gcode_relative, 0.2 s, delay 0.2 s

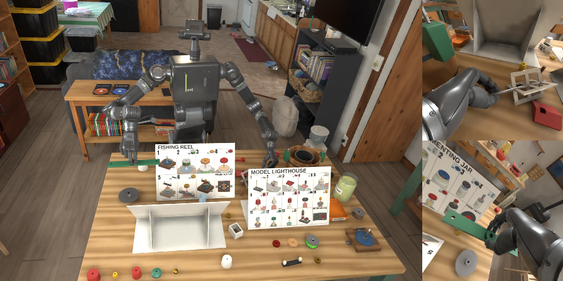R 499 -396 290, 5 -2 -100, 98 -20 5, 20, tips 15 27 124, 24 61 125, 7 64 125, -10 43 56, -22 42 51. L 423 339 39, 25 -59 -77, -92 -38 0, 3, tips 15 -37 125, 25 -55 126, 6 -55 125, -10 -40 63, -21 -39 57. Base. Camera 1568 -361 1161, -78 24 -58, 25 97 6

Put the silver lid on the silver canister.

T1 G91 G1 X0.0 Y0.0 Z0.0 A0.0 B0.0 C0.0 S5.8
T2 G91 G1 X0.4 Y-1.4 Z4.5 A0.6 B0.6 C0.0 S0.0
